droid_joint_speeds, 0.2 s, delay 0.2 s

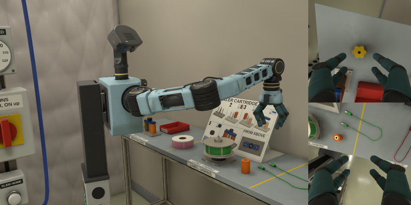R joints 103 54 -88 66 -87 103 -108, 545 -404 259, 0 2 -100, 50 -86 -1, 48, tips 19 -32 131, 19 32 131, -19 33 131, -19 -32 131. L joints 105 92 -113 57 -85 82 -9, 324 705 100, 0 -1 -100, 90 44 0, 59, tips 19 38 131, 19 -38 131, -19 -38 131, -19 38 131. Torso joints 757. Base. Camera -214 -1376 583, 28 94 -18, 95 -30 -5

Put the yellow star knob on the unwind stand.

[0.00, 0.01, 0.00, 0.00, 0.00, 0.00, -0.01, 0.57, 0.000, 0.000, 0.000, 0.000, 0.000, 0.000, 0.000, 0.000, 0.000, 0.000, 0.000, 0.000, 0.00, 0.01, 0.00, 0.01, -0.01, 0.00, 0.00, 0.47, 0.000, 0.000, 0.000, 0.000, 0.000, 0.000, 0.000, 0.000, 0.000, 0.000, 0.000, 0.000, 0.000, 0.000, 0.000, 0.00]
